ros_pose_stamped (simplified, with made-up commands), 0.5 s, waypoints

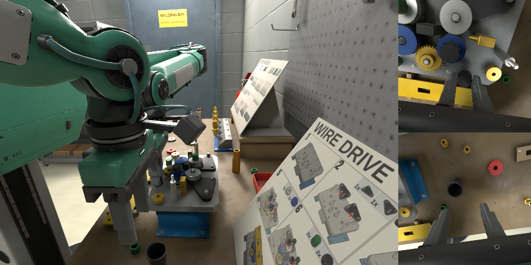R 534 -188 163, 0 0 -100, 21 -98 0, 48. L 471 -9 110, 0 0 -100, 21 -98 0, 23. Base. Camera 693 -382 379, -27 90 -36, 96 27 -4
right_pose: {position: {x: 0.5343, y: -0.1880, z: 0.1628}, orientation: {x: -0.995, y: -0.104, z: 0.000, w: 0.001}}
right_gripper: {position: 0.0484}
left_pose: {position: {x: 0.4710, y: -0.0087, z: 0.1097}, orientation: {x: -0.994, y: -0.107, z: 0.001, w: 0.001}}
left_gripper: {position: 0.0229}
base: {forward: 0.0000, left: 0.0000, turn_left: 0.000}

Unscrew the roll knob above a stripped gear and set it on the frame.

right_pose: {position: {x: 0.5341, y: -0.1880, z: 0.1624}, orientation: {x: -0.995, y: -0.104, z: 0.000, w: 0.000}}
left_pose: {position: {x: 0.4707, y: -0.0088, z: 0.0988}, orientation: {x: -0.994, y: -0.108, z: 0.001, w: 0.001}}
left_gripper: {position: 0.0329}
base: {forward: 0.0002, left: 0.0000, turn_left: 0.000}
